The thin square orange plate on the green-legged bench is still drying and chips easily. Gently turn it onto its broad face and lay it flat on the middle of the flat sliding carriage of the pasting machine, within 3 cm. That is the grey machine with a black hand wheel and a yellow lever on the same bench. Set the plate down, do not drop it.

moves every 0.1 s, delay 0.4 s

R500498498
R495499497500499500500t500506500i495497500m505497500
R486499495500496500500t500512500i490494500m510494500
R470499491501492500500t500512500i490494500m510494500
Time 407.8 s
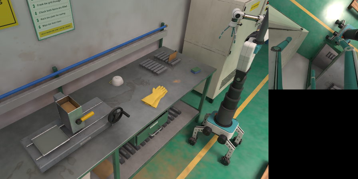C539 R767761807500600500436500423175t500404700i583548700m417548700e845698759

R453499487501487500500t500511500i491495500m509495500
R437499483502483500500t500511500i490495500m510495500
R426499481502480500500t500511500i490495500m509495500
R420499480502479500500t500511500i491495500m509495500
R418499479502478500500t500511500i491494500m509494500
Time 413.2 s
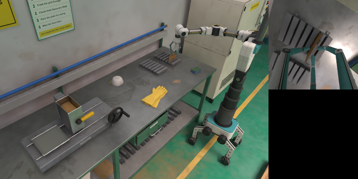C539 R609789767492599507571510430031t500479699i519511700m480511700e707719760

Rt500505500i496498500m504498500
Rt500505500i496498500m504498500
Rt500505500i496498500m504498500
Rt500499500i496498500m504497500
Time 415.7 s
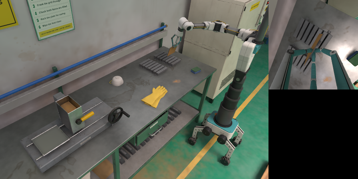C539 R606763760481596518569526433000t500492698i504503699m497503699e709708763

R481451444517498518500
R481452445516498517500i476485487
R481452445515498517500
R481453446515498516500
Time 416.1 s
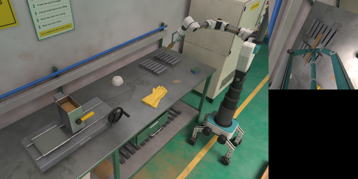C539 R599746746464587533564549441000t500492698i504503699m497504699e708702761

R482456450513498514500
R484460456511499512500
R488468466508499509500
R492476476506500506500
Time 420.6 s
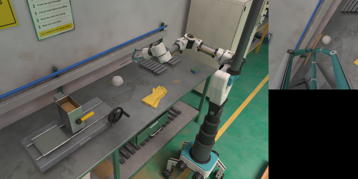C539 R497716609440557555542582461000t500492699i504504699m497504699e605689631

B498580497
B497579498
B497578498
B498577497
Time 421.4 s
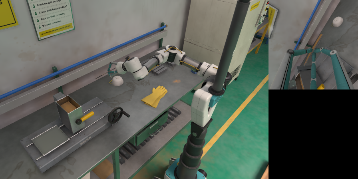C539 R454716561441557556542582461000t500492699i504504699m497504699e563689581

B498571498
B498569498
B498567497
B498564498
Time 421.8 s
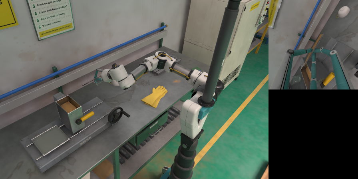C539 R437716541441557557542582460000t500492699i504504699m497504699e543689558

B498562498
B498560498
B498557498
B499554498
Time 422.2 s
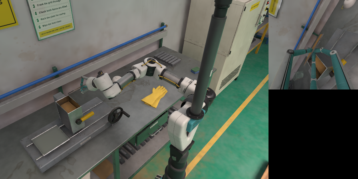C539 R417716520441557557541582460000t500492699i504504699m497504699e525689537

B499551498
B499549499
B498546499
B499542499
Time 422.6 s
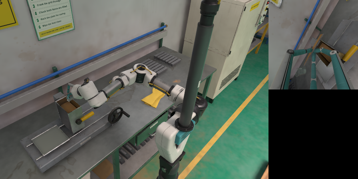C539 R399716499442557557541582460000t500492699i504504699m497504699e509689518

B499539499
B499535499
B499532499
B499528499
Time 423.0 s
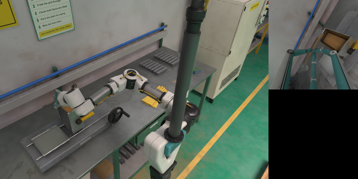C539 R385716485442557558541582460000t500492699i504504699m497504699e495689503

B499525499
B499521499
B499518499
B500514499
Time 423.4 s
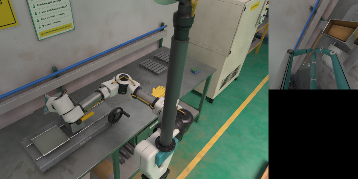C539 R376716475442557558541582460000t500492699i504504699m497504699e485689492

B500510500
B500505500
hold
hold
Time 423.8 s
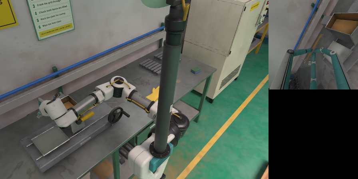C539 R369716468442557558541582460000t500492699i504504699m497504699e479689485

R503505502
R501514503
R498529505
R496542508
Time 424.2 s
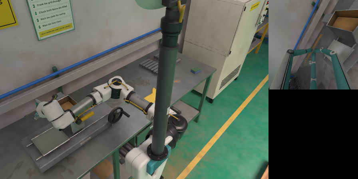C539 R367716466442557558541582460000t500492699i504504699m497504699e477689484

R494555510
R492564512
R491569512
R491571512
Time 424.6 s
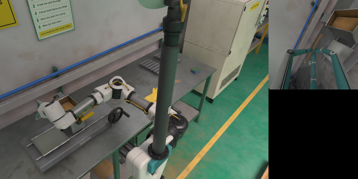C539 R367719467442557558541582459000t500492699i504504699m497504699e477691484

R491571510
R493569508
R495564505500499501500
R497557502
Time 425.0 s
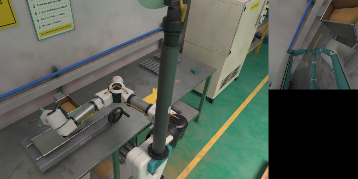C539 R365735470442557558541582459000t500492699i504504699m497504699e477701486

R499547500
R500538499
R501529497
R502522497
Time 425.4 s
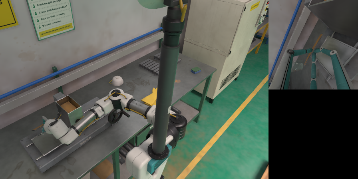C539 R362760474442557558540582459000t500492699i504504699m497504699e477713486

R503516495
R504513495
R505512494e499504498
R506511493
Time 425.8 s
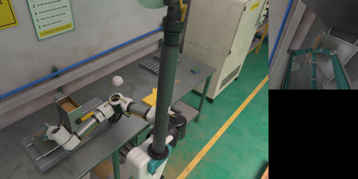C539 R362773475442557558540582459000t500492699i504504699m497504699e478721485

R506512493
R506513493
R506516493
R505517494
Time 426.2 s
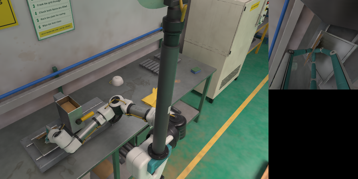C539 R363779474442557558540582459000t500492698i504504699m497504699e478723485

R504518494
R503517496
R502515496
R502512497500500499500
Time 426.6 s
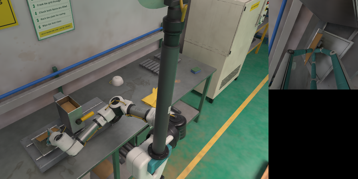C539 R364783472441557558540582460000t500492698i504504699m497504699e478725485

R501509498
R501506498
R500504499
R500502499
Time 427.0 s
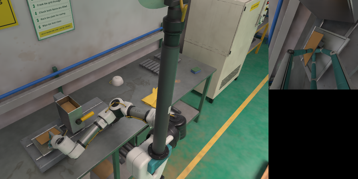C539 R365788471441557558540582460000t500493698i504504699m497504699e478728484

hold
hold
Rt500494499i500500501m500500501
Rt500492501i500500501m500500501
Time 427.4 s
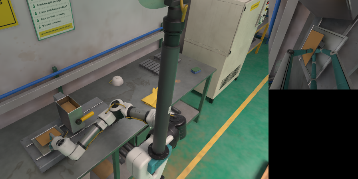C539 R366791470442557558540582460000t500493698i504505699m497505699e478730483

Rt500491502i499500500m501500500
Rt500489502
Rt500491501i498499499m502499499
Rt500492501
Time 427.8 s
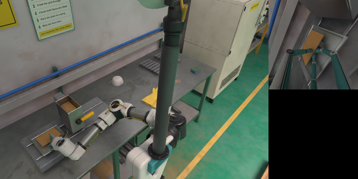C539 R366791471442557558540582460003t500491697i505505700m496505700e478730483

Rt500491500
Rt500492500
Rt500492500
Rt500491500
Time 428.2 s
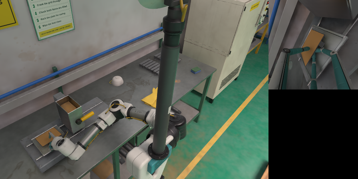C539 R366792471442557558541582459013t500478699i506506700m495506701e478730483

Rt500491500
Rt500491500
Rt500491499
hold
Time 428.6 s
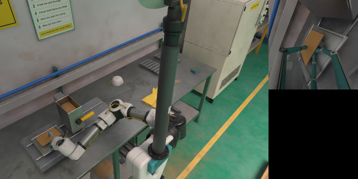C539 R366792471442557558541582459020t500467700i506506700m495506700e478730483

hold
R499499499497500497500
R499498500493500493500
R497497502489500489500
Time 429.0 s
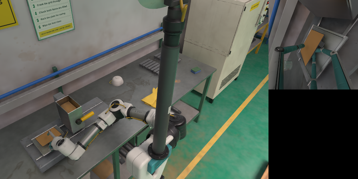C539 R366791471442557558541582459028t500455699i506506700m495506700e478730483

R497496503486500486500
R497496502484500484500
R497496502483500483500
R498497500484500484500
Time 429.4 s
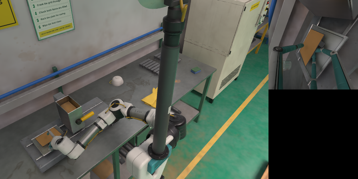C539 R366792471444562555544579456029t500453699i506506700m495506700e478729483

R500497498486500486500
R502498496490500490500
R504498495493500494500
R504499494
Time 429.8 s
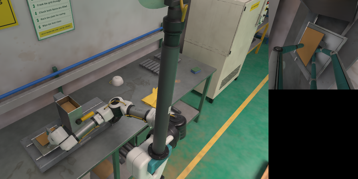C539 R365792471454576546554565446028t500453699i505505700m495505700e477725483

R504499495
R503499495t500498500
R503499496
R502499496
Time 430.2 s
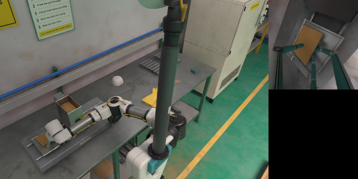C539 R366792470465586536561550439027t500453699i506504700m495504700e476723482

R502499497t500498501
R502499497t500498501
R502499497
R502499497t500499500
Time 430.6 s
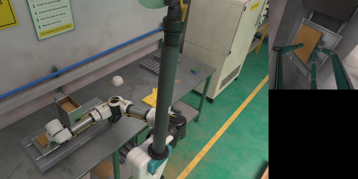C539 R367792469465587534562549438029t500452699i506504700m495504700e476723482

R502500497
R502500497
R503499496
R503498496
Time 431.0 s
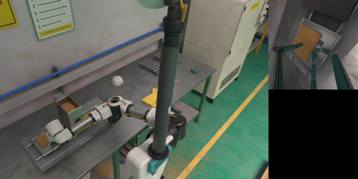C539 R368792468465587534562549438030t500449699i506505700m495505700e476723482

R504497495
R505493494
R506489492
R507485492
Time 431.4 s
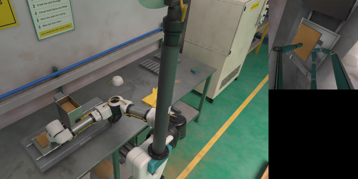C539 R369792468465587534561549438031t500449699i506505700m495505700e476723483

R507484492
R505487494
hold
R501496497
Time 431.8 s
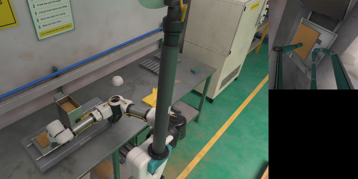C539 R370790466465587534562549438031t500449699i506505700m495505700e477722483

hold
hold
R503492496t500520500i521511499m478511499
R505483493t500515500i526513499m473513499
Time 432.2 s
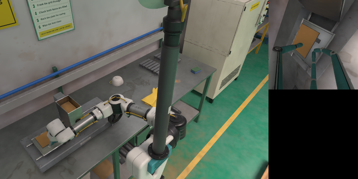C539 R372787465465587534561549438031t500449699i506505700m495505700e477721484

R511470488t500504500i527514500m472514500e501483505
R516459483t500488500i520511500m480511500
R520451478t500484500i516509500m484509500
R523447475t500483500i516509500m484509500
R525448473500500499500t500483500i515509500m485509500
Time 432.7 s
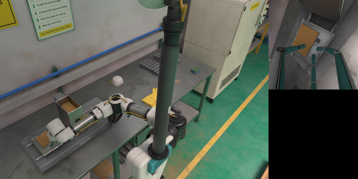C539 R372785464465587534562549438045t500464700i522513700m478513700e477720485

R525451474t500483500i515509500m485509500
R522460477t500484500i515509500m485509500
R517470482t500484500i515508500m485509500
R510482488t500484500i515508500m485508500
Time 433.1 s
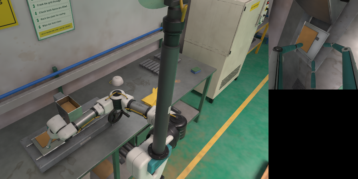C539 R378772459465587534561549438093t500446700i546526700m454526700e478713487

Rt500483499i515508499m485508499
Rt500485499i513508499m487507499
Rt500491500
hold
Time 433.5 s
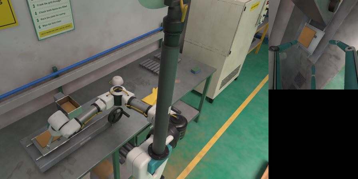C539 R385759452465587534562549438139t500424700i566538700m434538700e478706487

hold
hold
hold
hold
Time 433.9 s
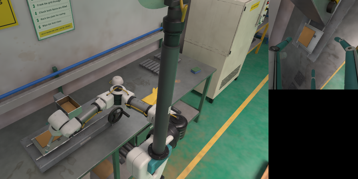C539 R386757451466587534562548438175t500404699i583548699m417548699e478705487

hold
hold
hold
hold
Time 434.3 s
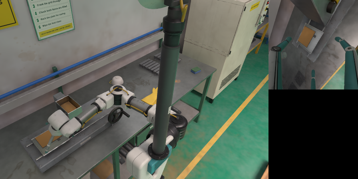C539 R386757451466587534562548438175t500403700i584549699m416548699e478705487

hold
hold
hold
hold
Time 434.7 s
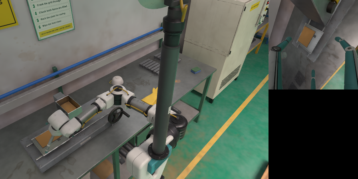C539 R386757451466587534562548438175t500403700i584549699m416548699e478705487

done
